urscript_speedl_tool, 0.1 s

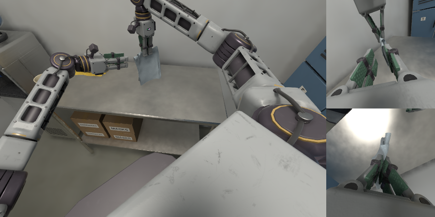R -81 348 650, 0 100 1, -55 -1 83, 3. L -191 351 578, 76 26 60, 62 0 -78, 30. Camera 1371, 0 77 63, 100 0 0

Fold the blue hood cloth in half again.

speedl(in_tool([-0.005, 0.012, -0.003, 0.03, 0.03, -0.09]), a=5) # right
rq_move(255) # right
speedl(in_tool([-0.008, -0.001, 0.013, 0.00, 0.00, 0.00]), a=5) # left
rq_move(188) # left
